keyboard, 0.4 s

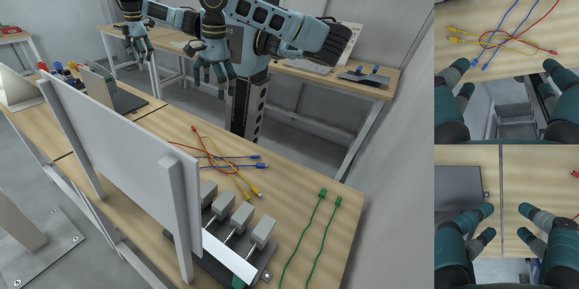R -302 292 896, 0 100 0, 80 0 -60, 29, tips 19 -23 131, 19 22 131, -19 23 131, -19 -23 131. L -4 269 589, 0 100 0, -66 0 75, 89, tips 19 53 131, 19 -53 131, -19 -53 131, -19 53 131. Base. Camera 1360, 1 64 77, 100 -2 0

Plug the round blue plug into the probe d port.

L> d41 f65 w2 e12 x33 thumb 0 -14 0 index 0 13 0 middle 0 13 0 ring 0 -13 0
